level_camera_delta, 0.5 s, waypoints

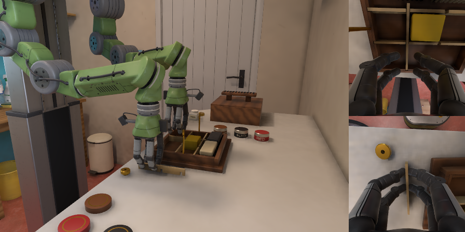R -69 312 629, 0 100 0, 31 0 95, 0, tips 19 -8 146, 18 8 146, -18 9 146, -18 -7 147. L 11 269 826, 0 100 0, -32 0 -95, 26, tips 18 21 147, 18 -21 146, -18 -21 146, -18 21 147. Base. Camera 333, 0 26 97, 100 0 0

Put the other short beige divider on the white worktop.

R499504500500500500499t500508496i500488495m500487494r500514493 Lt500500500i500499500m500500500r500499500 B500500500
